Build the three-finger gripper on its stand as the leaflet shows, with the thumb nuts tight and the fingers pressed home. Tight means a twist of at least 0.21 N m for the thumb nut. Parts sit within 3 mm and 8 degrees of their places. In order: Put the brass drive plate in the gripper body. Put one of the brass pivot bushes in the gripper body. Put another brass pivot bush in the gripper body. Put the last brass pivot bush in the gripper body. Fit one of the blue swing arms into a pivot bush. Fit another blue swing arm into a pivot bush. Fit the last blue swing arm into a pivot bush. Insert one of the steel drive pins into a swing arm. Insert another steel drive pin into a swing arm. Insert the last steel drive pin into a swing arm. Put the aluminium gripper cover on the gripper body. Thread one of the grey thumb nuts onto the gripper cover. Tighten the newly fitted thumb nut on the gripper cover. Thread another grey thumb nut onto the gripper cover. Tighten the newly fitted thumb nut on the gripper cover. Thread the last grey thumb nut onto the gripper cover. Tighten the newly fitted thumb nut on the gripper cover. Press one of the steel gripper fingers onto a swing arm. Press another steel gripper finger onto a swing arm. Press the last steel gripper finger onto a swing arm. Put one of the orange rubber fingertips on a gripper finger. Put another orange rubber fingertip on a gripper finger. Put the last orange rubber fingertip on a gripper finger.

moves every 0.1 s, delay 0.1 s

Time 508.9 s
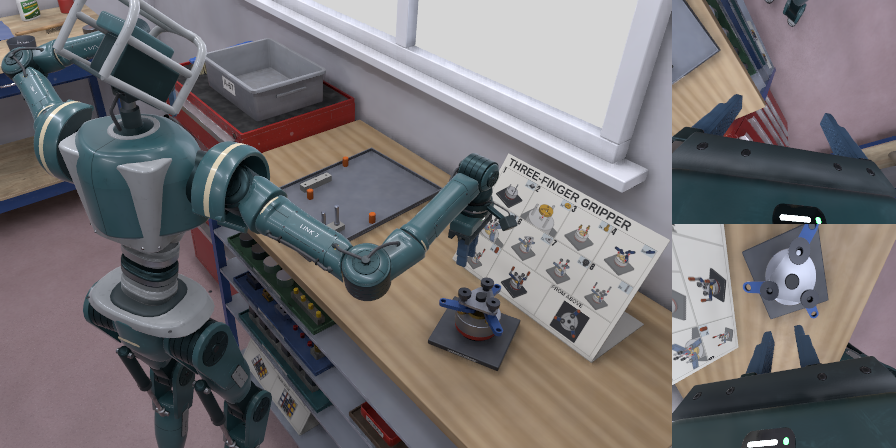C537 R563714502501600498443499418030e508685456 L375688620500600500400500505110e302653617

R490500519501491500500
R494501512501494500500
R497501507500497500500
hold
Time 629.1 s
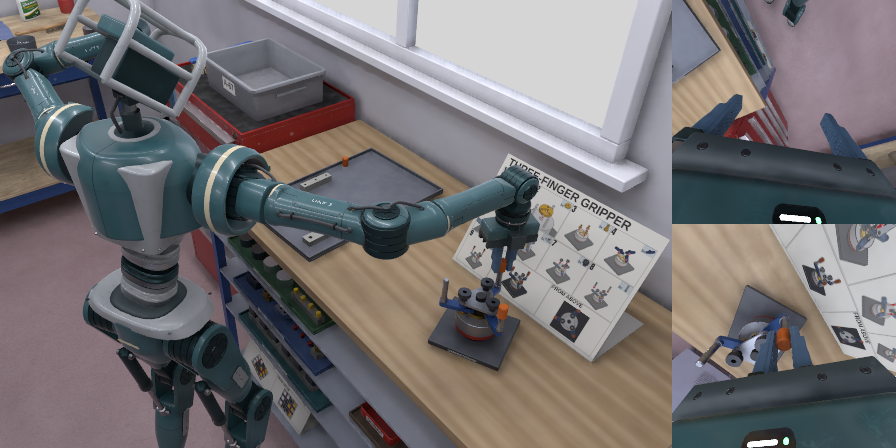C537 R584722501500600501598500520018e517670468 L375688620500600500400500505110e303654617

R499502500
R499502500
R500502500
R500503500
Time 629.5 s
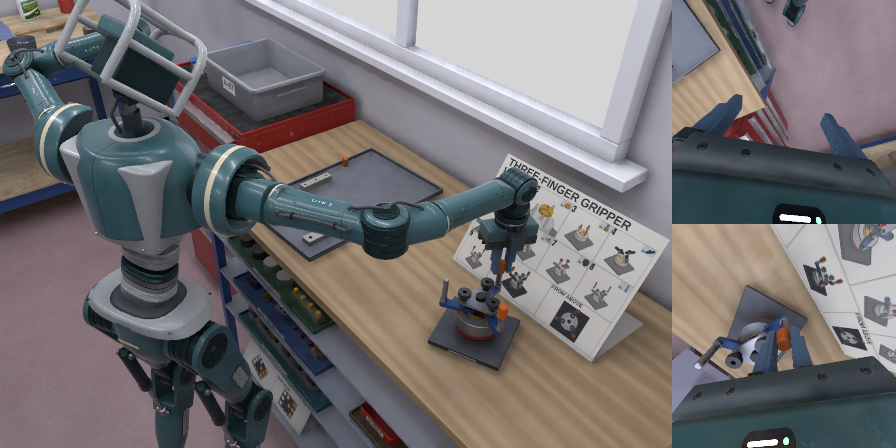C537 R584723501500600501598500520018e517670468 L375688620500600500400500505110e303654617

R500503500
R500502500
R500502499
R500503499
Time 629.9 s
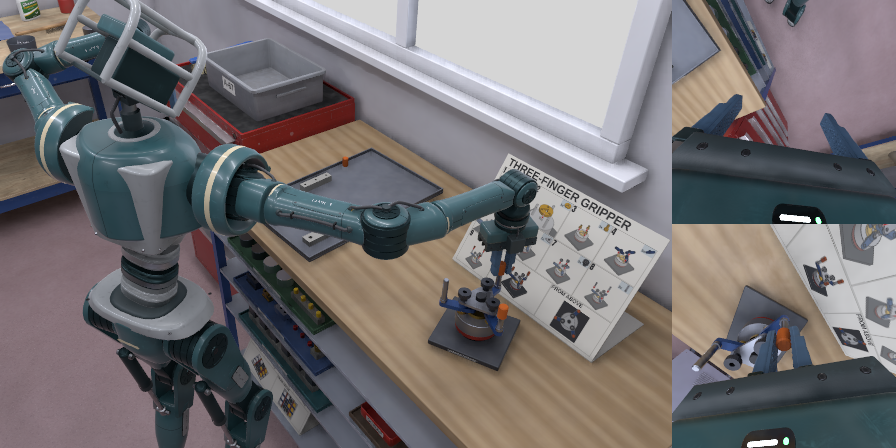C537 R584724501500600501598500520018e517670468 L375688620500600500400500505110e303654617

hold
R500501500
R500502500
hold
R500503500
hold
R500500500
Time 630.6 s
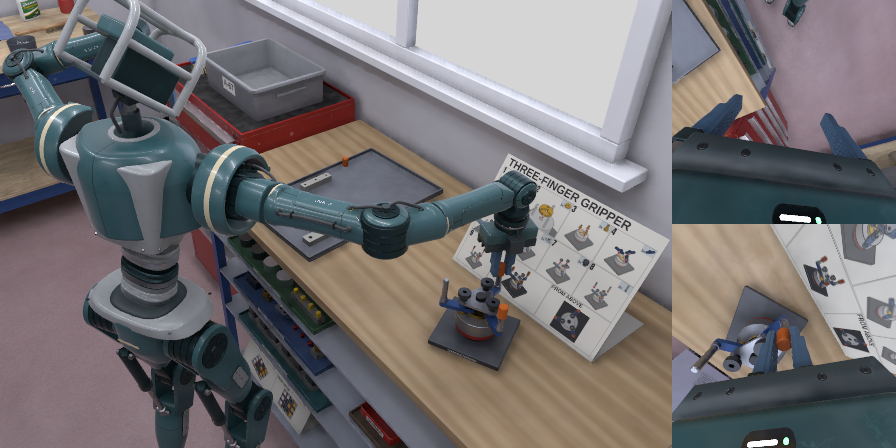C537 R584725501500600501598500520018e517670468 L375688620500600500400500505110e303654617

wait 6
R500501500
hold
hold
R500502500
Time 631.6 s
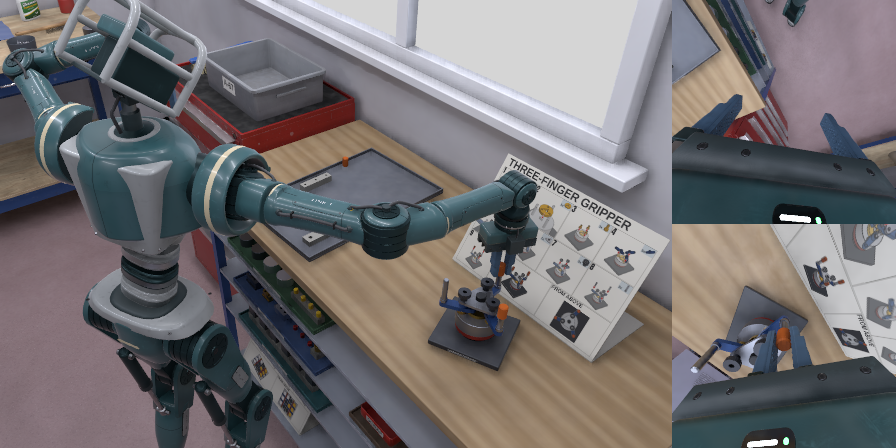C537 R584725501500600501598500520018e517670468 L375688620500600500400500505110e303654617

hold
R500503500
hold
hold
R500504500
hold
hold
R500505500
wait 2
R500506500
hold
R501501500500500500500
R500501500
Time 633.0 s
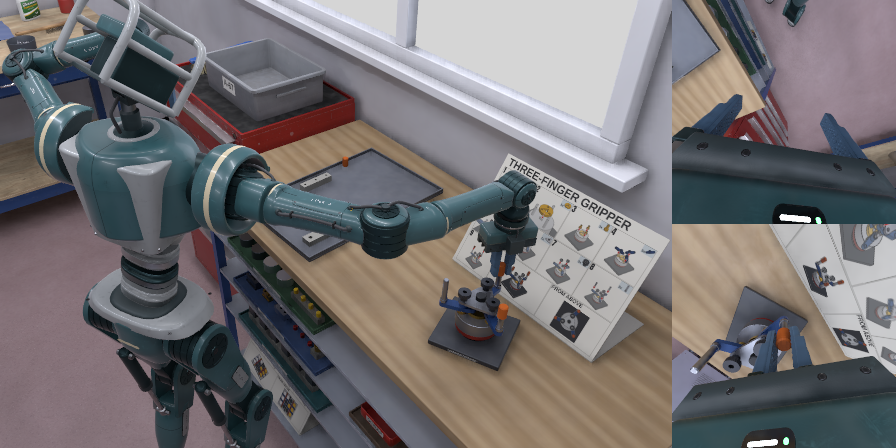C537 R584725501500600502598499520018e517670468 L374688620500600500400500505110e303654617

hold
hold
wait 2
R500501500
R500500499
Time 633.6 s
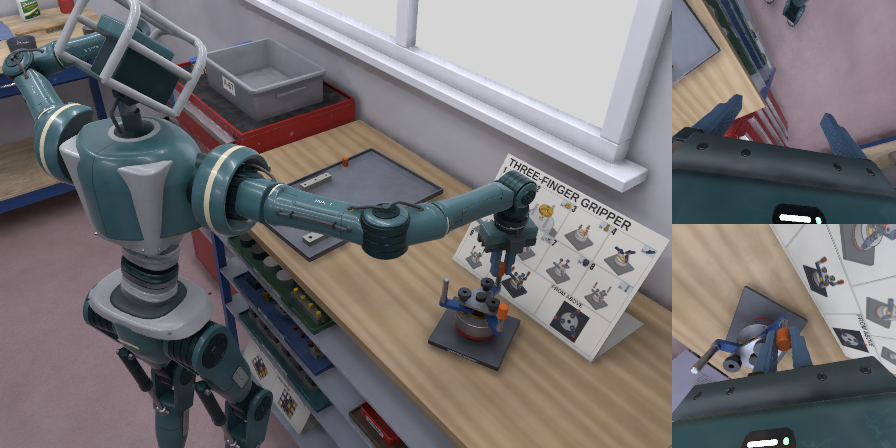C537 R584725501500600502598499520018e517670467 L375688620500600500400500505110e303654617

hold
R500500500
R500499500
hold
R500499500
hold
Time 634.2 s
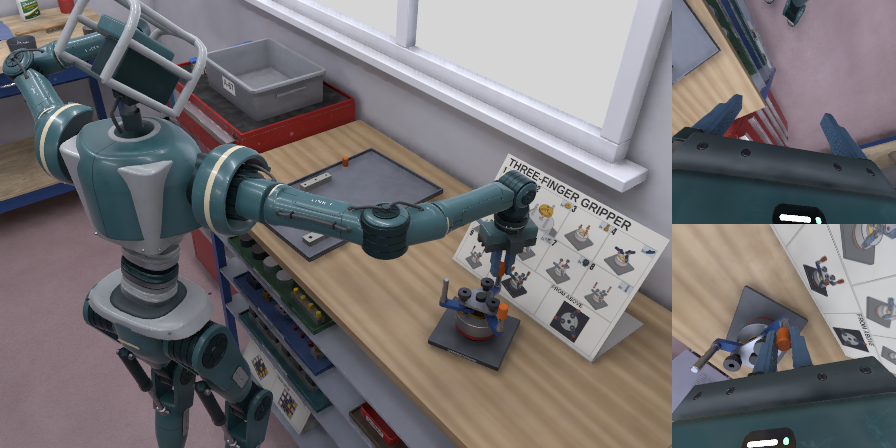C537 R584724501500600502598499520018e517670467 L375688620500600500400500505110e303654617

R500499501
hold
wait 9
R500501500
hold
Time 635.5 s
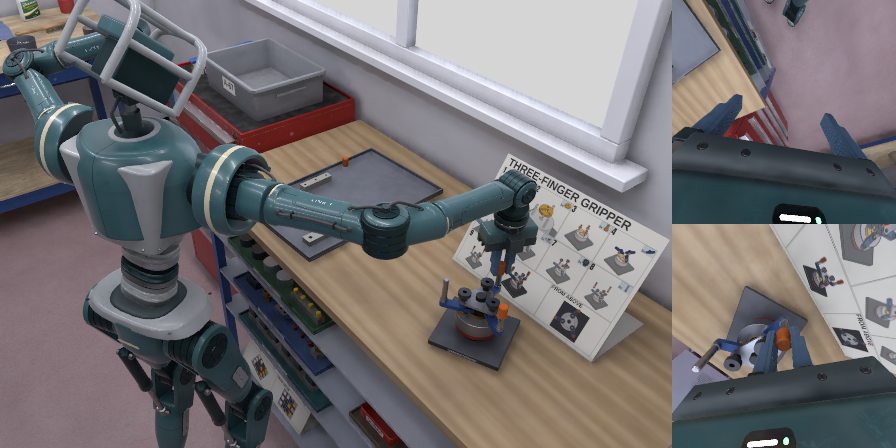C537 R584724501500600502598499520018e517670467 L375688620500600500400500505110e303654617

R500501500
R500501500
R500502500
hold
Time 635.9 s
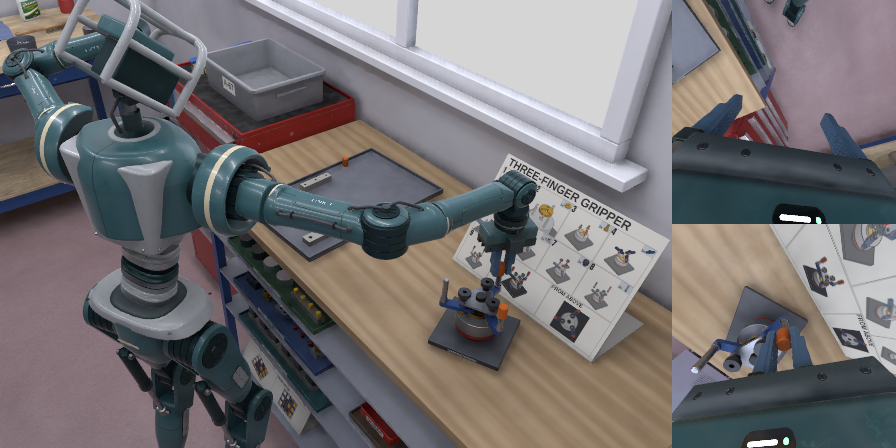C537 R584725501500600502598499520018e517670467 L375688620500600500400500505110e303654617

hold
R500502500
hold
R500503500
hold
R500504500
hold
hold
R500505500
hold
R500506499
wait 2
R500501499
hold
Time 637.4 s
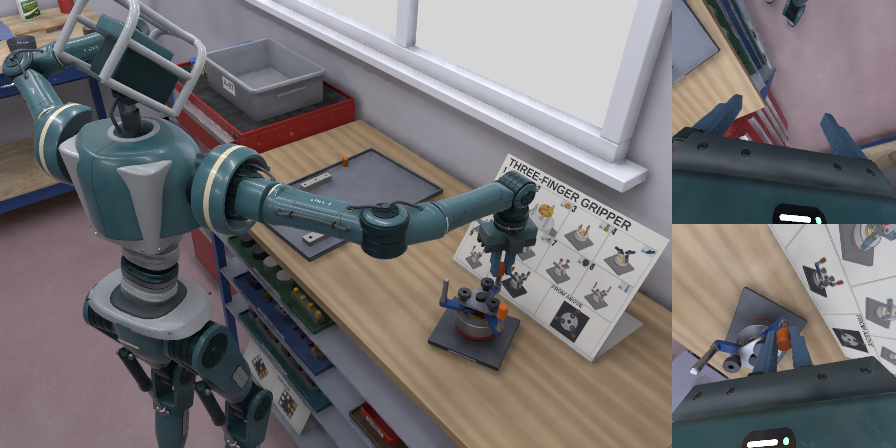C537 R584725501501600502598499520018e517670467 L374688620500600500400500505110e303654617

R501501500
hold
hold
hold
R500501499500500500516
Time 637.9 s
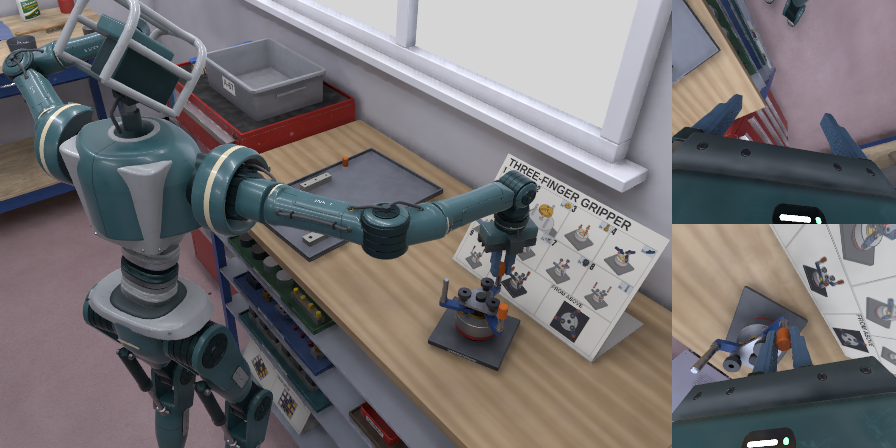C537 R584725501500600502598499520018e517670468 L375688620500600500400500505110e303654617

hold
hold
hold
hold
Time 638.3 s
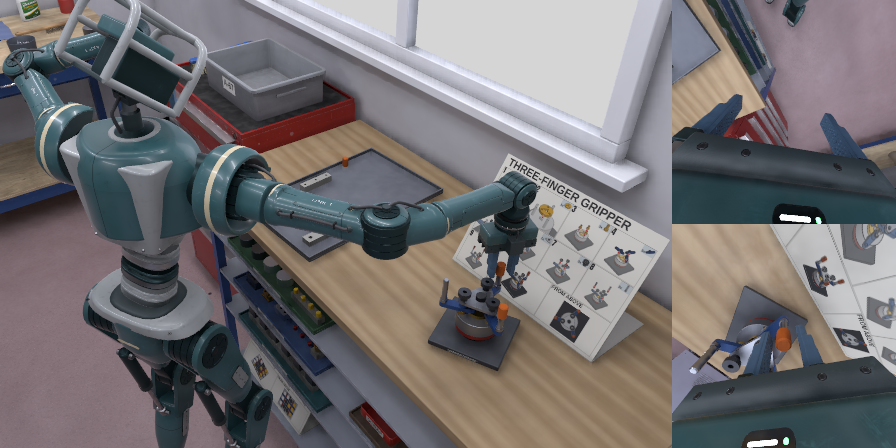C537 R584725501500600502598499520034e517670467 L375688620500600500400500505110e303654617

R500500500
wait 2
R500497500
R500492500
R500484500500499500500
R500478500500498501500
R500470504500498500500
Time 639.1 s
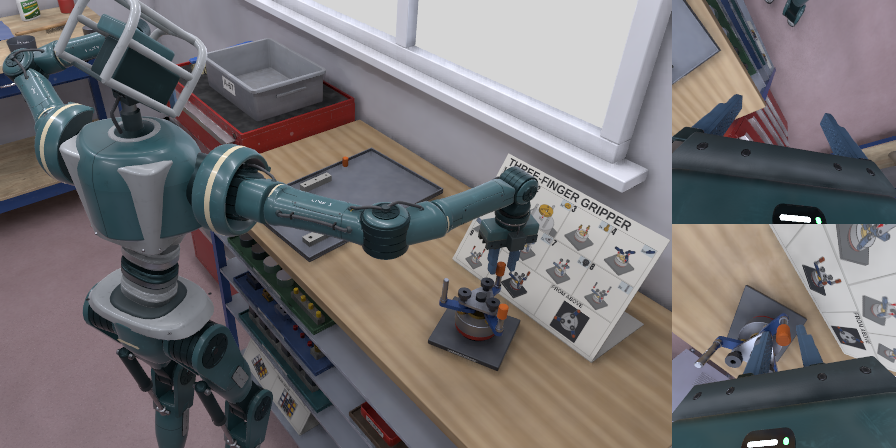C537 R584721501500600502598499521034e517670467 L375688620500600500400500505110e303654617

R497466510500498500500
R490473522500497500500
R484485535499497500500
R480496542499497500500
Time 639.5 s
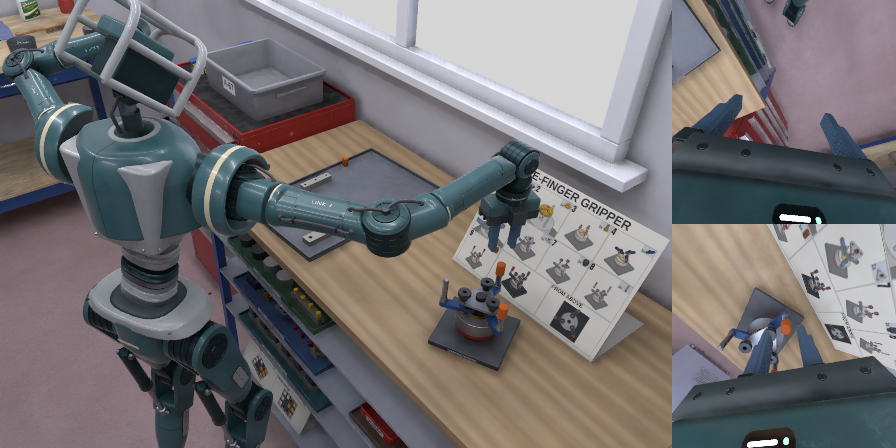C537 R582708506500600502597500524034e518670470 L375688620500600500400500505110e303654617

R478503544500497500500
R477506543500497501500
R478506543500497501500
R479506544500497500500
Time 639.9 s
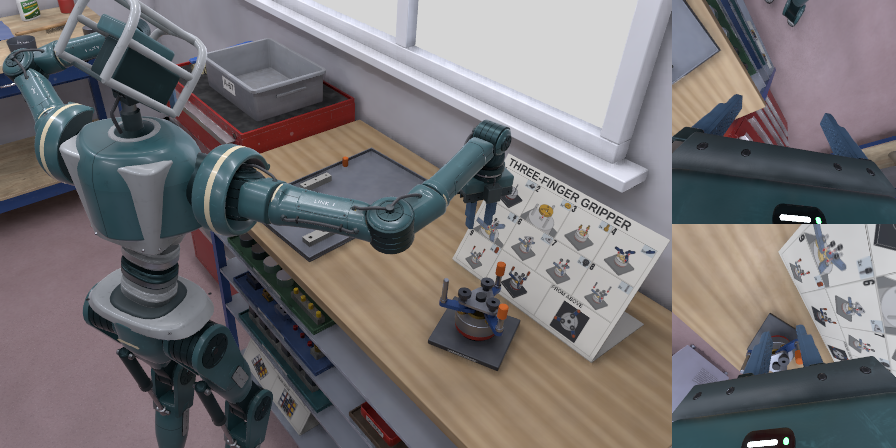C537 R573708525500600501596500529034e520672475 L375688620500600500400500505110e303654618

R480507544501497500500
R480507545501497500500
R481508545500496500500
R481509545500496500500
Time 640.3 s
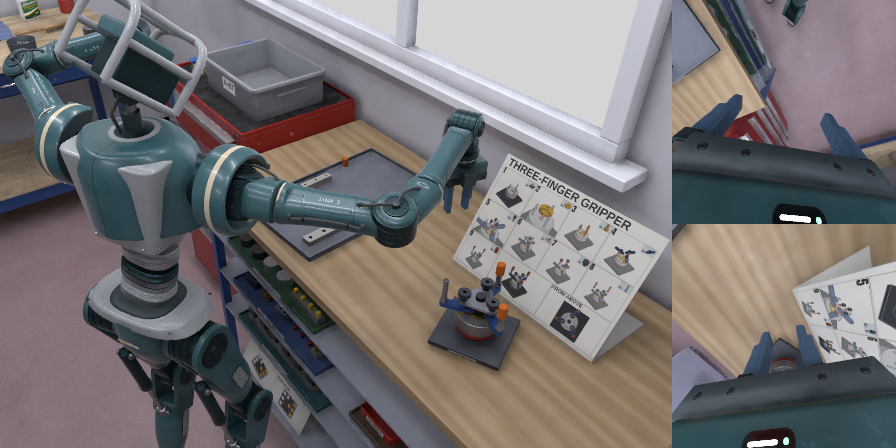C537 R564711545500600501594500533034e523676485 L375688620500600500400500505110e303654618

R480510544500497501500e503506530
R481511543500497501500
R482512543500497500500
R482514544500497500500
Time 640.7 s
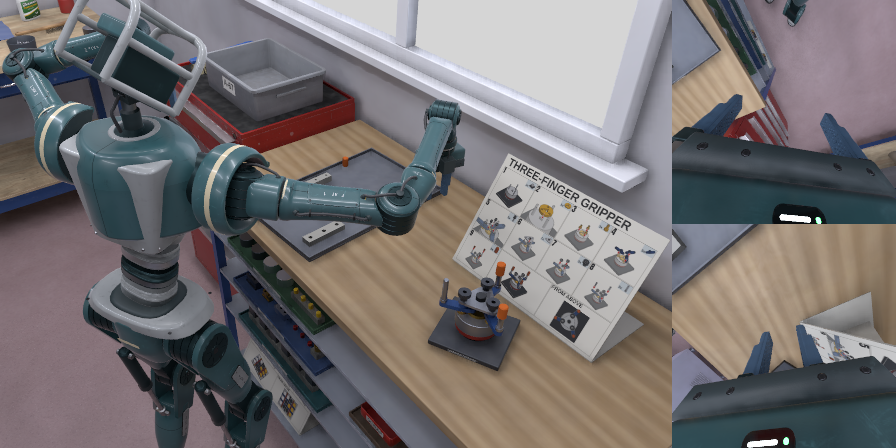C537 R556715565499600501592501538034e525680499 L375687620500600500400500505110e303653618

R484514545501497500500
R485515545501497500500
R486515544500497500500
R485516543500497499500
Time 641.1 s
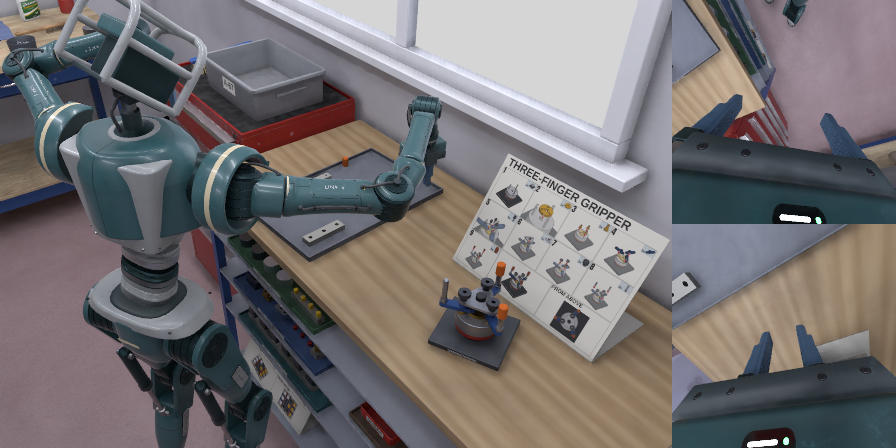C537 R549722585499600501590501543034e523683516 L375688620500600500400500505110e303654617

R485516543501497499500
R486514540501497500500
R487512536500497500500
R490510531
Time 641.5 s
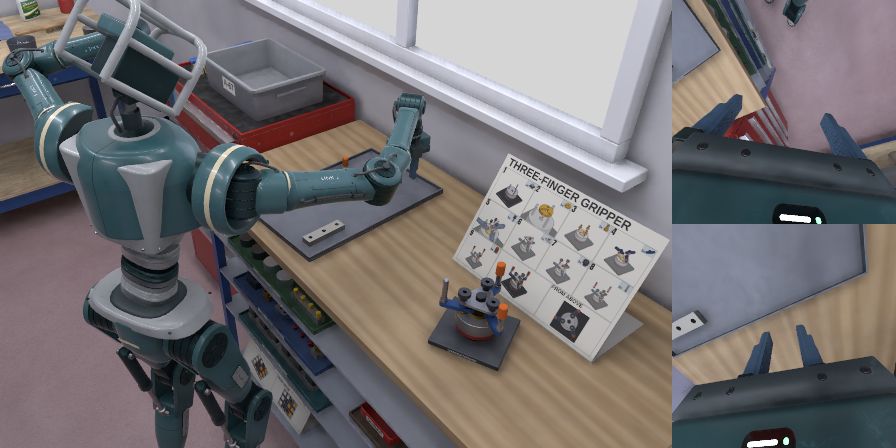C537 R543728602499600501589500546034e518685533 L375688620500600500400500505110e303654617

R492508524500498499500
R495505516
R497503509
R499502504
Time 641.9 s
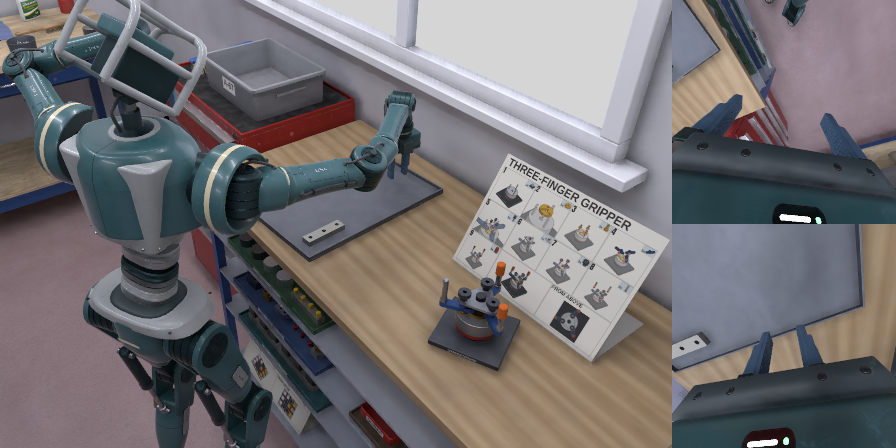C537 R539732615499600500587500549034e512684545 L375688620500600500400500505110e303654617

hold
hold
hold
B501502501
B504507504
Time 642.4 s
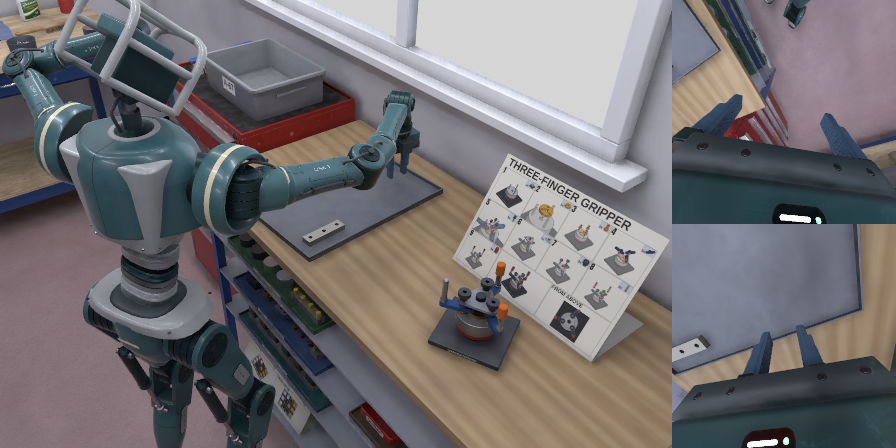C537 R538733616500600501587500549034e511684546 L375688620500600500400500505110e303654617

B509514509
B514520514
B517526517
B520530519
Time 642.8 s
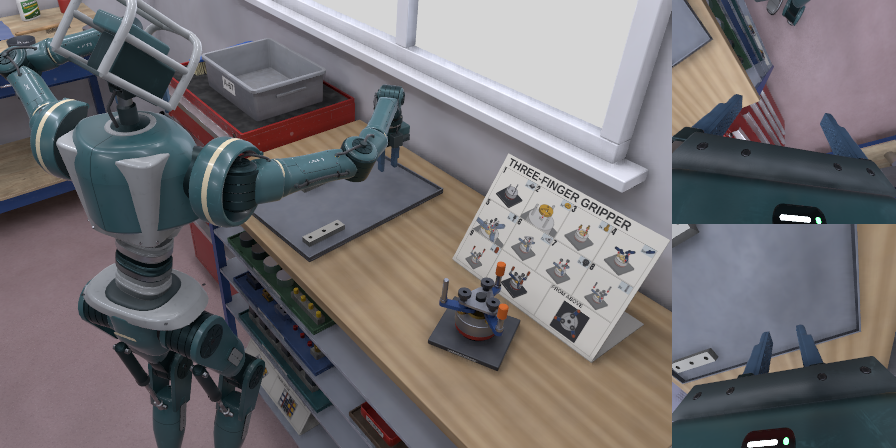C537 R531733628499600501585500552034e507684555 L367688627500600500400500501110e297654621

B521532520
B521533521
B520531520
B518528518
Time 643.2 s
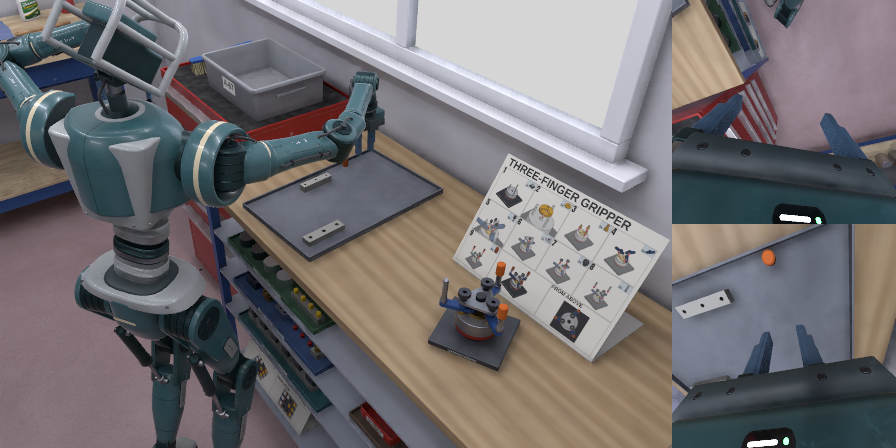C537 R515733651499600501582500557034e496684576 L352688640500600500400500495110e282654629

B515523516
B511517512
B507511507
hold
